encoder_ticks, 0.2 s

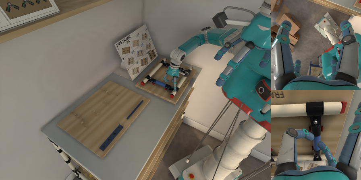R joints -40 62 17 132 58 -85 36, 179 -500 890, 3 -5 -100, 95 -31 5, 16, tips 0 -15 111, 96 0 109, 0 15 111, -95 0 110. L joints 132 19 -76 41 -57 115 -31, 417 -18 1390, 0 0 -100, 0 -100 0, 126, tips 0 73 123, 73 0 123, 0 -73 123, -73 0 123. Torso joints 524. Base. Camera 770 129 1616, -33 -64 -70, -89 45 0
1594,2752,2246,3546,2704,1082,2460,16,0,-15,111,96,0,109,0,15,111,-95,0,110,3549,2259,1183,2520,1403,3353,1700,126,0,73,123,73,0,123,0,-73,123,-73,0,123,524,0,0,2048

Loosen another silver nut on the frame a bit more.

1605,2695,2199,3571,2633,1062,2610,16,0,-14,111,96,0,108,0,15,111,-97,0,108,3549,2257,1183,2516,1402,3353,1698,126,0,73,123,73,0,123,0,-73,123,-73,0,123,524,0,0,2048
